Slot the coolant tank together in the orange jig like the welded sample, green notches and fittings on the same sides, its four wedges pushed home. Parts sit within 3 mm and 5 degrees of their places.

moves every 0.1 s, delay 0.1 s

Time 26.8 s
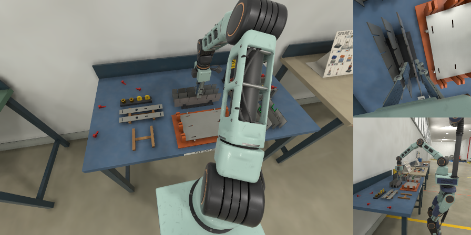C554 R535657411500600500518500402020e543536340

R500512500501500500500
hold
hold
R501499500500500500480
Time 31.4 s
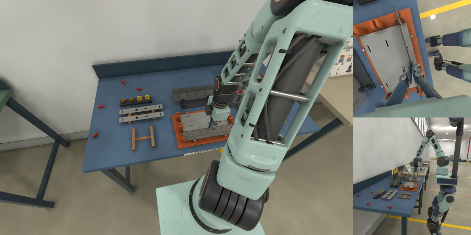C554 R546658353501600499518499402004e546511311

hold
hold
R500498501
R500487500
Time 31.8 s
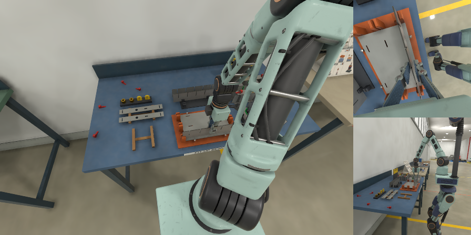C554 R546658352501600498518498402016e547511311

R499476503500500500504
R497476517
R494482535
R490493551
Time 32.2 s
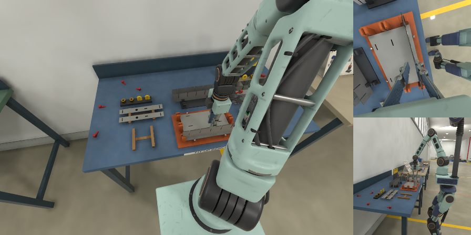C554 R545649358501600499518499402020e545508307

R488501560501500500500e504521535
R488506564e504526539
R489506563e499529537
R488505564e496532537
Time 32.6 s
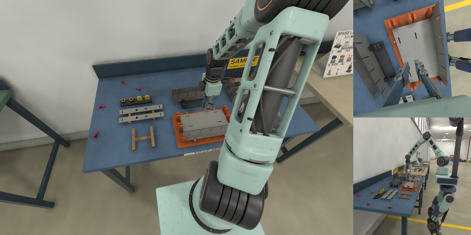C554 R540649384501600498518498402020e546517320

R488505564502500500500e495533535
R489505561e494534533
R489505558e493537531
R492505544502500500500
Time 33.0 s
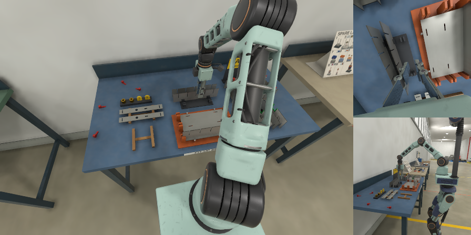C554 R535651413500600499518499402020e543536339

R495503530
R498501514
R499500504
hold
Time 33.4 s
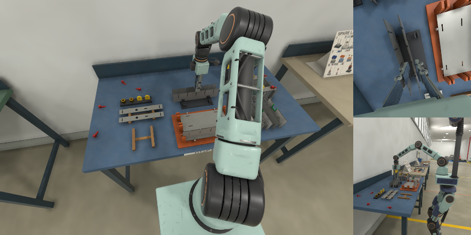C554 R533652421500600500518500402020e542542344

hold
R500500500501500500500
hold
hold
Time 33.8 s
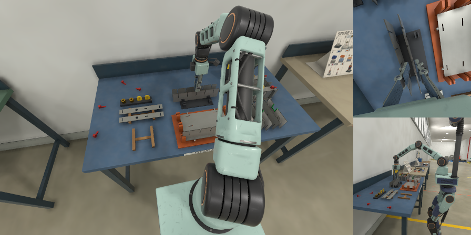C554 R533652421500600501518501402020e541542343

R500511500
R500522501
R500525501
R500521500
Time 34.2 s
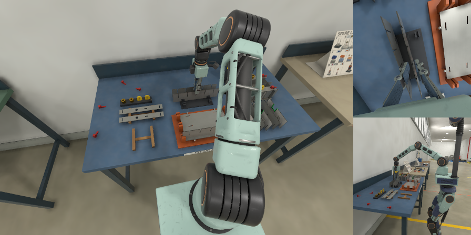C554 R533658422500600501518501402020e541544345

R501512500
R501504500
hold
R500500500500500500480
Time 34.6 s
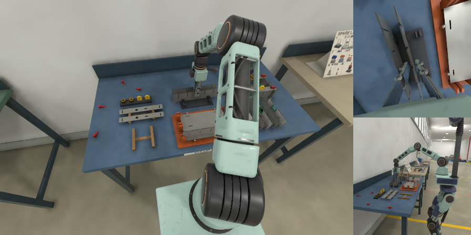C554 R533663422500600501518501402020e541547346

hold
hold
hold
hold
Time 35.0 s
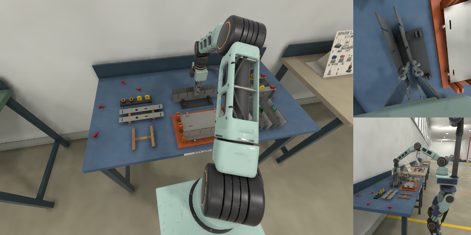C554 R533663422500600501518501402003e541547347

hold
hold
hold
R500486500
R500472498
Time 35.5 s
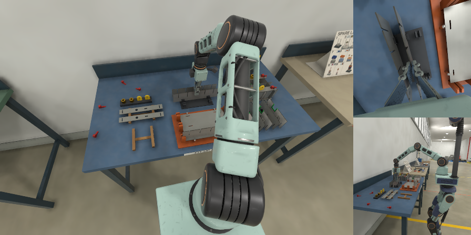C554 R533663421500600501518501402003e541547346

R502462487
R505463472
R509470456e509457466
R512480442e511457461
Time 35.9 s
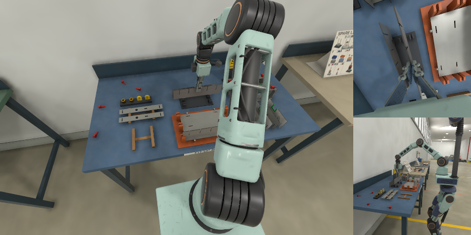C554 R535647410501600502518502402003e543530335

R512491435
R511496436
R511498437
R511499443
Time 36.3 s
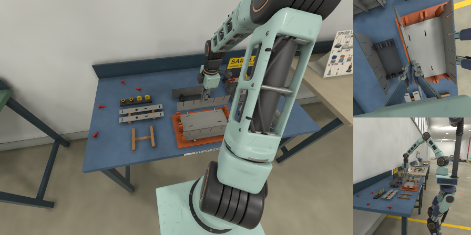C554 R540645386500600502518502402003e545517321

R508504458
R505507475
R502505490
hold
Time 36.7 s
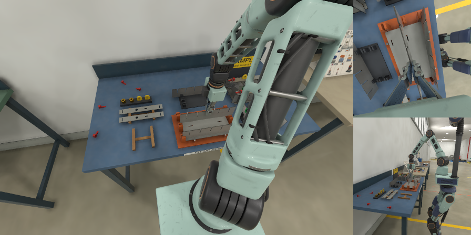C554 R543647370500600501518501402003e545511311

hold
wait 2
R500502500
R500506500
R500511500
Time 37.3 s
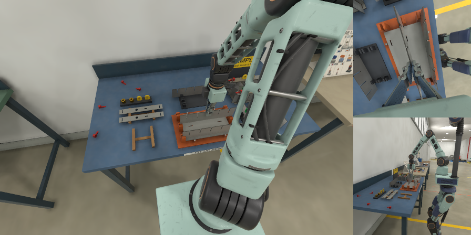C554 R543648370500600501518501402003e545511312

R499513499
R499515499499500500500e505509512
R500515499
R501511499499500500500
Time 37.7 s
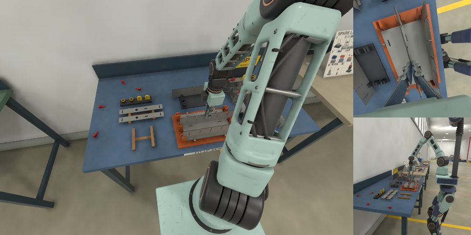C554 R542654370501600500518500402003e546514316

R500507499
hold
hold
R501501499499500500510
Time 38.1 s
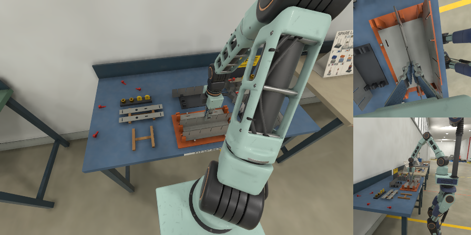C554 R542658370501600500518500402003e546516319

hold
hold
hold
R500498500
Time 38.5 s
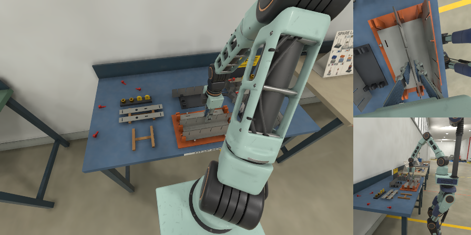C554 R543658370501600499518499402016e547517320

R500488500
R499478502500500500504
R497475514
R494479529
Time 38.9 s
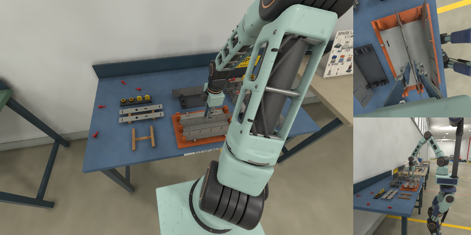C554 R543653370501600499518499402016e546514317

R491490545500499500500
R490501554
R489506560501500500500e500530536
R489506560
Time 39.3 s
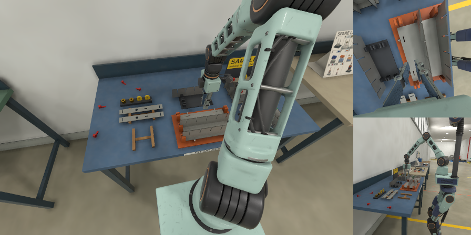C554 R539648388500600499518499402020e545519324

R490506558
R489506558
R489506556502500500500
R490505551
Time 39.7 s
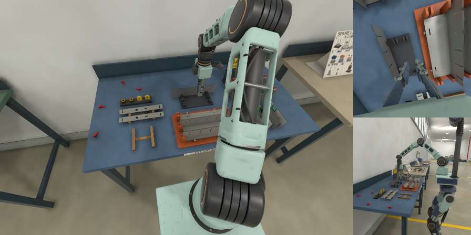C554 R535651414500600499518499402020e543536339

R493504540
R496503526
R498501513
hold
